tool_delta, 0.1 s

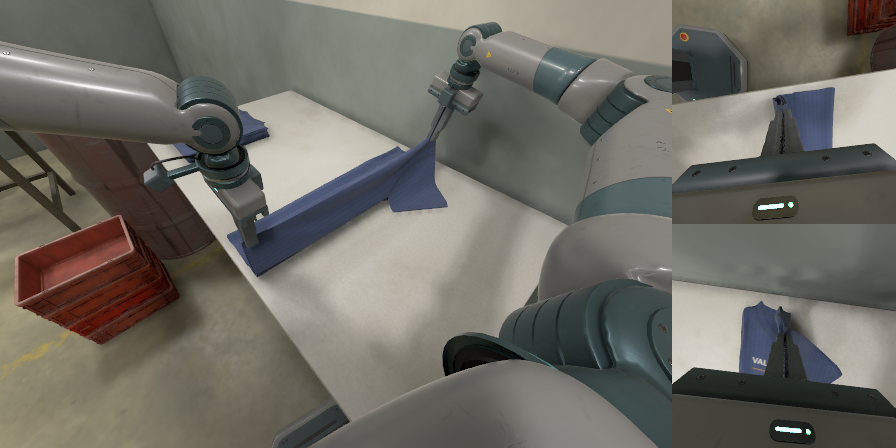R 305 394 743, -8 98 20, 65 20 -73, 4. L -174 393 324, -8 99 8, -66 -11 74, 3. Base. Head -28 47. Camera 1343, 0 73 68, 100 0 0

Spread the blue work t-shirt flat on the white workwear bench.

R500498500500500500499 L500501500500500500499 B500500500
